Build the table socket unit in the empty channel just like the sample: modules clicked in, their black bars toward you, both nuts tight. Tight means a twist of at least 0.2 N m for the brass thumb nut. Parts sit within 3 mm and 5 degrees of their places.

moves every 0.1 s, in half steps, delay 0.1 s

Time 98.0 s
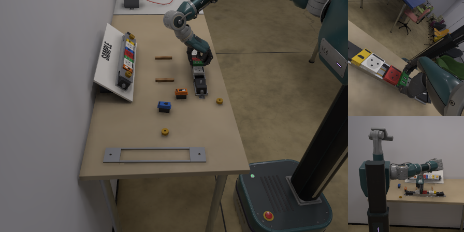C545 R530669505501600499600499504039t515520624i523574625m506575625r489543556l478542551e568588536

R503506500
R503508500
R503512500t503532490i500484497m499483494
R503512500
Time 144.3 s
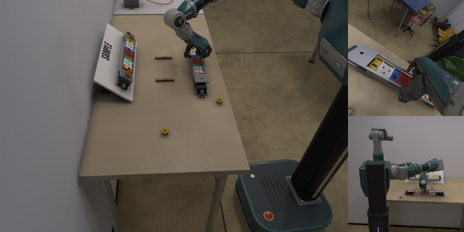C545 R530670515499600508600500507033t516514611i515579612m507545563r490543557l478542552e570588538

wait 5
R501500499e494494497
R501502499
R501502499
R501502499
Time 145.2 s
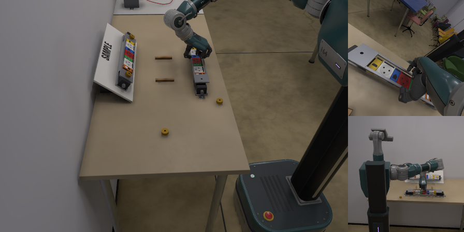C545 R529670515499600508600500507033t516514611i515579612m507545563r490543557l478542552e569587537

R501502499
R501502499
R503502500
R504502499t500518496i503482494m500500499r500500499l500500499
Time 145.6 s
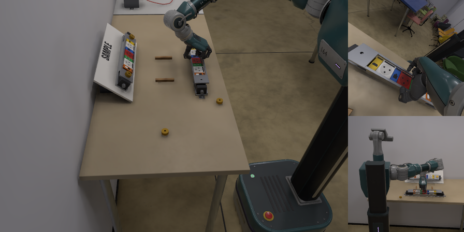C545 R529671515499600508600500506033t516514611i515579612m507545563r490543557l478542552e569588537

R504502499
R503504497
R501506499500500500500
R501508499
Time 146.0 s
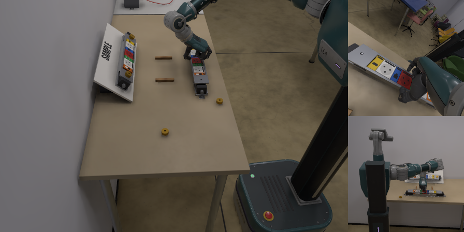C545 R529672515499600508600500506033t516514612i516579612m507545563r490543556l478542551e569588537

R501510499
R501508499
hold
R501498499
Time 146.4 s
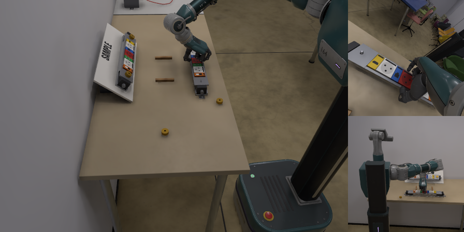C545 R529674515500600508600500506033t516514612i516579612m507545563r490543556l478542551e568589536

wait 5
Rt499512498i501488497
Rt500503500i500497500
R501496499t500499501i500501501
Rt500499502i500502503
R503494497t500497504i500502504
R504492499t500496506i500504507m500500501r500500501l500500501
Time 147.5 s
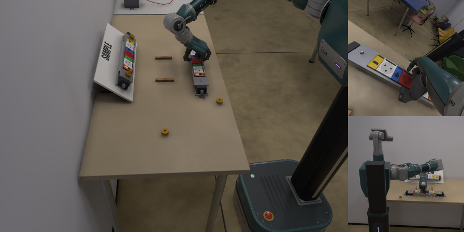C545 R529674515499600508600500506034t516514613i516580614m507545563r490543556l478542551e568589536

R504484499t500494509i500508510m500499504r500499504l501499503
R503474494500498500500t501492508i500508507m500499506
R506466483500490500500t502493505i500506504m500500506r500497504l501498505
R513462468500480500500t500496502m500500506r500499505l500499503
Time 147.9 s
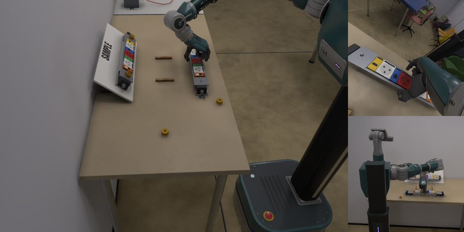C545 R530671515499600508600500507045t516506622i515590625m507544566r490542559l478541553e569588537

R524468444499466499500t499498500m500500505r500499505l500500503
R531478420496452499500r500501503l500500503
R539488399496440499500t499499500m500500502r500500502l500500502
R542494385496432499500e453492454
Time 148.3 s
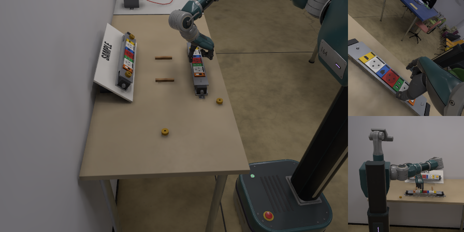C545 R534664503498600506595500531051t516502624i515592626m507544573r490540564l478540557e568585536

R541498381497428497500r500500501l501500501e442490439
R539500385496428496500r500500501
R540502389497432494500
R537502397496438496500
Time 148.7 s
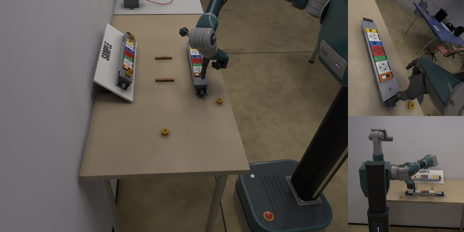C545 R542664478497600502567500575051t515502624i515592626m507544574r490540566l479540559e556584523

R530508416497450497500
R522514437499464499500
R515516461499478499500
R506516480499490499500
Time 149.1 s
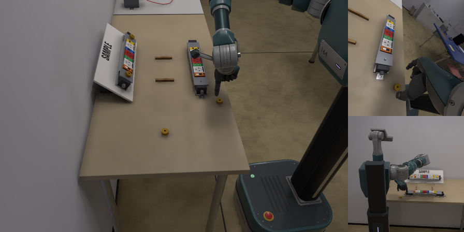C545 R548666460499600501534500594051t515502624i515592626m507544574r490540566l479540559e546586507

R503510492
hold
R501500499
hold
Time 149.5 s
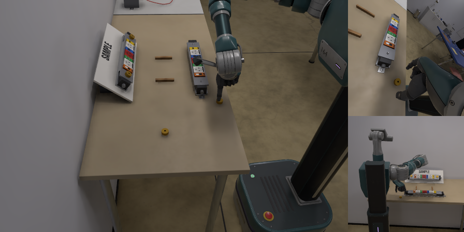C545 R548668457500600500529500596051t515502624i515592626m507544574r490540566l479540559e545588504

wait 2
Rt500499500i500501500m500500501
Rt500496500i502504500m499501512
Rt500492500i505509500m498513534
Rt500489499i506511499m499543547
Rt500491499i506508499m501557536
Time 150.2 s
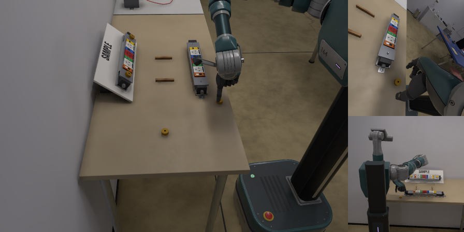C545 R548668457500600500529500596059t515497625i518598626m506545590r490540566l479540559e545588504

Rt500495499i504504499m502542515
Rm501524501
hold
hold
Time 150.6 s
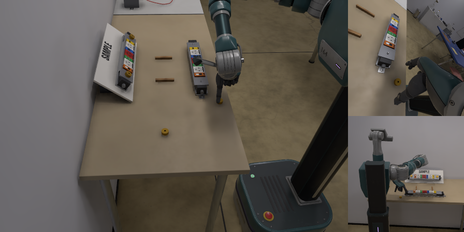C545 R548668457500600500529500596096t515488623i524605625m506601626r490540566l479540559e545588505

R503512497500498500500t500505501i500494501m500493500
R504526496t500510501i500488501m500488500
R506540497t500513501i500488500m500488500
R504544499501500501500t500513500i500489500m500488500e496520487
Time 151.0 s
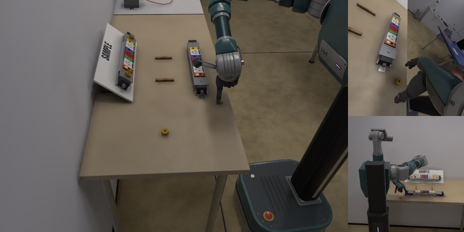C545 R549671457500600500529500596090t515494624i524598626m506598625r490540566l479540559e544589504

R503538497t500512500i500489500m500488500
R503526497t500512500i500488500m500488500
R501512499t500512500i500489500m500488500
R503504500t500503500i500499500m500499500
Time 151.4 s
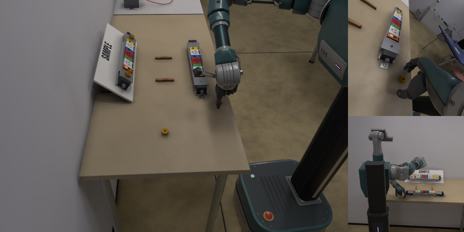C545 R549679457500600501529500596059t515509624i524583626m506583625r490540566l479540559e544593501

Rt501514498i499494499m500494498r500500498l500500499
Rt500501500i500496500m500497500r500499500l500499500
Rt500502500r500500501
Rt500510499i500494500m500495500r500500499l500500499
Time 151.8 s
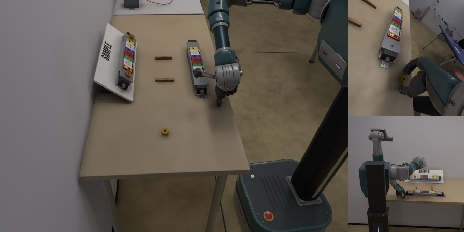C545 R549680457500600500529500596039t515521624i523575625m506575624r490540565l479539559e544594501

Rt500501500i500498500m500498500r500501500l500500501
Rt500505500i500493500m500494500l500500501
Rt500506501i500490500m500490501r500500501
Rt500510500i500488500m500488500
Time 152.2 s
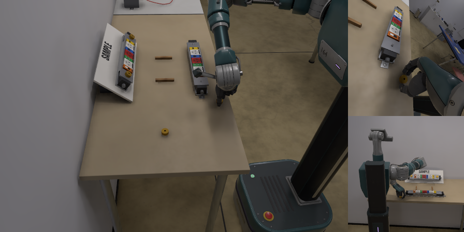C545 R549680457500600500529500596033t515524624i524571625m506571625r490541566l478539560e544594501

Rt500506500i500494500m500495500
Rt500503499i500498499m500498499
Rt501511497i499495498m500495498r500500498l501501498
Rt502518494i498491497m500492496r500500497
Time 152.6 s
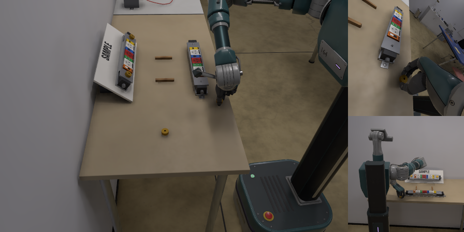C545 R549679457500600500529500596020t515528625i524563626m506563626r490540566l478539560e544594501

R501496499t502520494i498490497m500491496r500500497l501500497
R501482499t502520494i498489497m500490496r500500497l500500497
R501464499r500500497
R501446501r500500497l500500498
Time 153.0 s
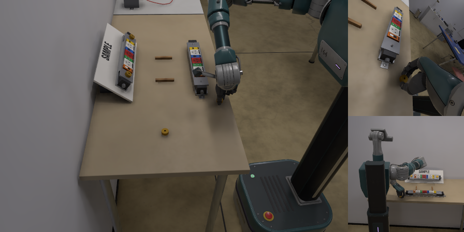C545 R549678457500600500529500596017t515530624i524563626m506563625r490540563l479539556e544593502

R500438508500496500500m499490496r500500497l501501498
R497446525500486500500
R492460547500476500500r500501497l500501498
R486474575500464500500
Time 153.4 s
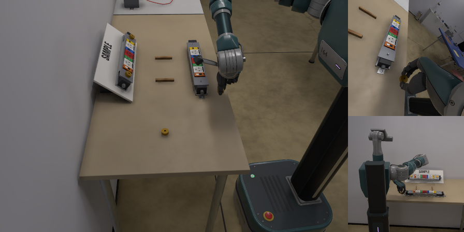C545 R548666460500600500524500597017t515530624i524563626m506562625r491540559l479540554e546586507

R478486596500452500500e556468590
R471494611501444501500i498489496r499501499l500501498e576470605
R468500620501438501500
R471502625501436501500
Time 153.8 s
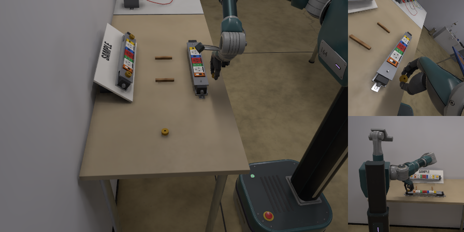C545 R543663480500600499491501600017t515530624i524562626m506562625r490541557l479541552e558579525

R472502627501436501500r500501499
R472500621501438501500
R472498615501438501500
R472500615501438501500
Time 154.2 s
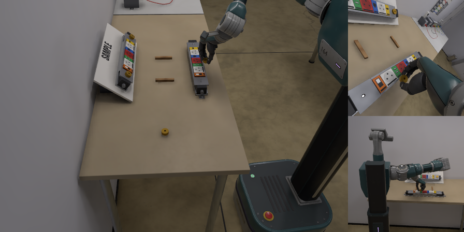C545 R537664506500600499447501585017t515530624i524562625m506562625r490542556l478542551e590582550

R474504623501438501500e661550526
R472504624501438501500e623522510
R474500620503442503500e588508502
R477500600501452504500e551506498
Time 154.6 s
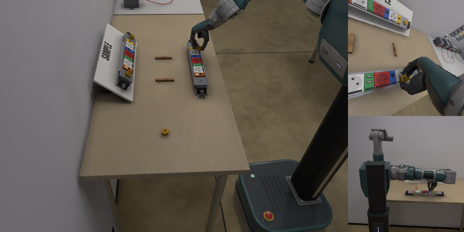C545 R531664532502600499415502552017t515530624i524562625m506562625r490542556l478542551e623592557

R484502579500464503500
R491506551500476503500
R497510525500488503500m500492497r500501500
R500506508
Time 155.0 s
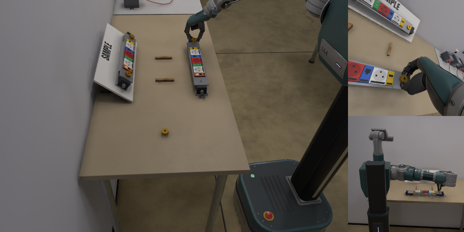C545 R527665549501600500403501526017t515530624i524562625m506562625r490542556l478542551e629592556

R501502501501500501500
hold
hold
hold
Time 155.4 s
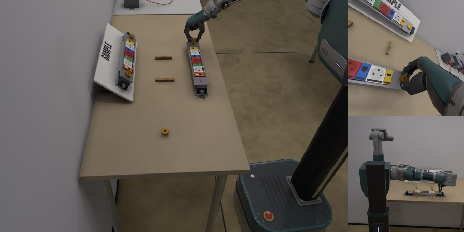C545 R527667550500600500403500524017t515530624i524563625m506562625r490543556l478542551e629592556

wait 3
R501502496
R501506496
R500508497
R500508500
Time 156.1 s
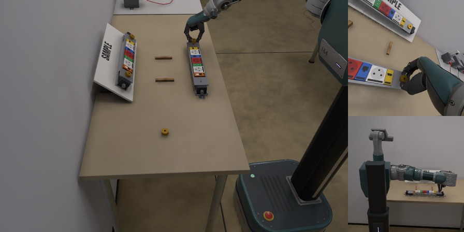C545 R527667550500600500403500524017t515530624i524563625m506562625r490543556l478542551e629592556

R501510499
R501506499
R501498499
hold
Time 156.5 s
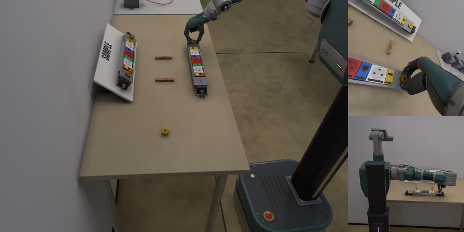C545 R527669550500600500403500524017t515530624i524562625m506561625r490543556l478542551e628592556

hold
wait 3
R501498499500510500500
R501498499500524500500t504528489i498485495m500489495
R501498499500546500500t504530488i497484494m500488495
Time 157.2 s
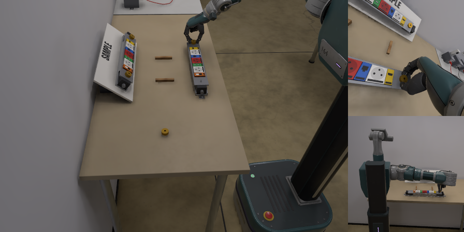C545 R527669550500600500404500527017t515530624i524562625m506561625r490543556l478542551e628592556

R503500497500568500500i497484494
R500498497500586500500t505530488i497483494
R500500497500596500500
R500500497500602500500
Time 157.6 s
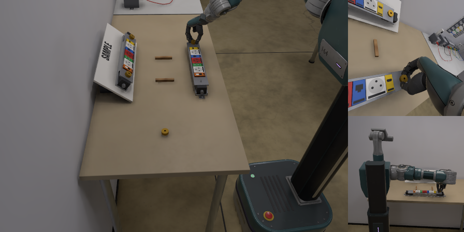C545 R527669550500600500426500568016t514531624i525562625m506561625r490543556l478542551e621591557

R503498497501604499500
R503498497500604497500
R503500497499602499500
R501498499500602500500t507530487m499487494
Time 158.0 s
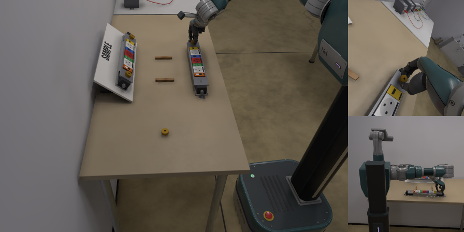C545 R527669550499600500493500600016t514531624i525561625m507561625r490543556l478542551e601588554

R501498499500604497500e419494467
R500498497499604499500
R501498496500604500500
R503498497500604500500e448506472
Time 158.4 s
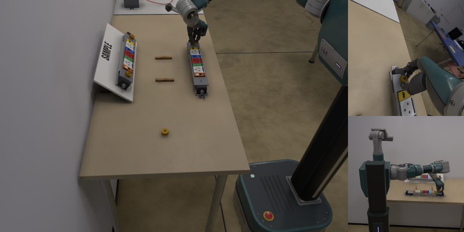C545 R527669550500600501564500577015t514531624i526561625m506561625r490543556l478542551e584586547

R503498497497604500500
R501498499499604501500
R501498499499602501500t507530487i495483493e478514485
R501498499499602501500
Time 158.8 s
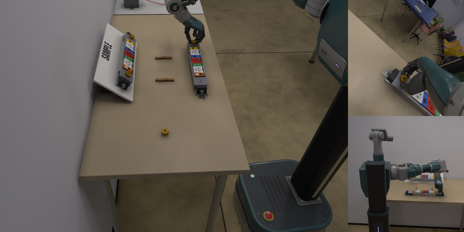C545 R527669550501600501599499511015t514531624i526561625m506561625r490543556l478542551e576588542

R501500499499604501500
R501500499499604501500
R501500499500604503500t506530487m500489495
R503500500500604503500
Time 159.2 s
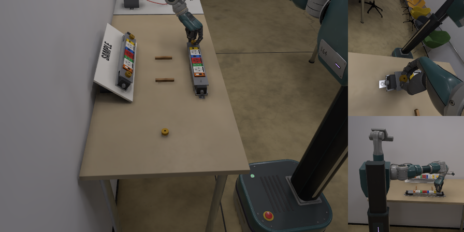C545 R527669550501600501580499440015t516531624i524562626m506560625r490543556l478542551e577591543

R503498500500604503500
R503498500500604503500
R503500500499604504500
R503498500500604503500
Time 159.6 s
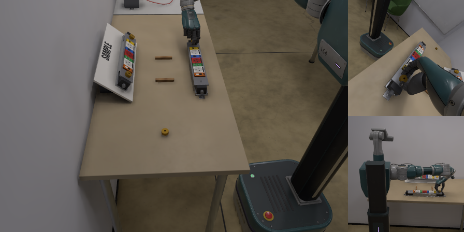C545 R527669550501600501516501401015t517531624i524562626m506560625r490543556l478542551e590591550

R503498500500604503500t504530487
R503500500500604503500
R503500500500602503500
R503500500500594503500e572488508
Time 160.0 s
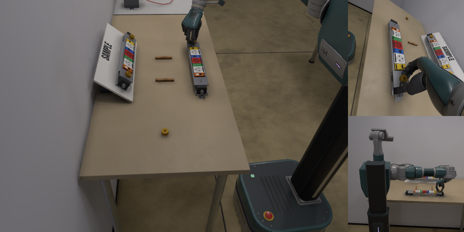C545 R527669550501600500443501418015t517531624i524562626m506560625r490543556l478542551e610588556

R503500500501580501500
R503498500500558503500
R501498499500536503500
R501498499501518501500
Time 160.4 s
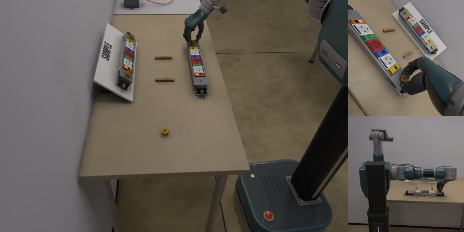C545 R527669550501600499407501462015t517531624i524562626m506561625r490543556l478542551e622585557

R501498499501506501500t503526490i497483494m500491496
Rt502523491i497484494m500492496
Rt502520493i497486495m500494497
Rt501516495i498489496m500495498
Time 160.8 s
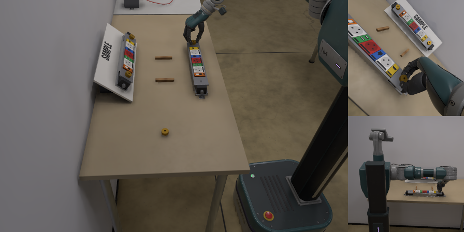C545 R527669550500600499405500470016t517531624i524563626m506561625r490543556l478542551e623584557

R501500499500496500500t500506499i499496499m500498500
R503502497500494500500t501500500i500501500m500501500
R503502497500492500500t500499500i500501500
R504502496501490499500t500499500i500502500m500502500
